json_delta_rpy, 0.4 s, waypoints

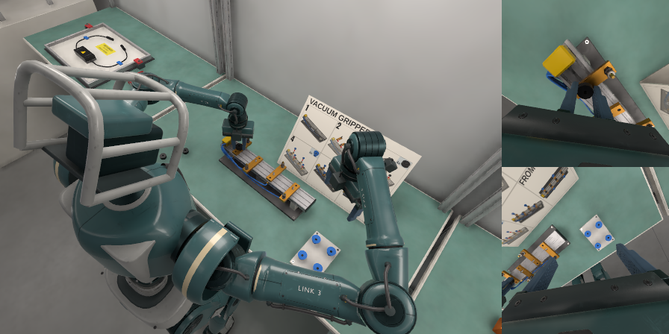R 387 -350 276, 0 0 -100, -55 -83 0, 110. L 488 81 96, 0 0 -100, 51 -86 0, 27. Base. Camera -68 -392 923, 48 36 -80, 60 -80 0

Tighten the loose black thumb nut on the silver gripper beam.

{"right": {"position": {"x": -0.2, "y": 0.0, "z": 0.1}}, "left": {"position": {"x": -0.2, "y": 0.1, "z": 1.2}, "rotation": {"roll": 0.0, "pitch": 0.0, "yaw": -57.0}, "grip": 0.00}}
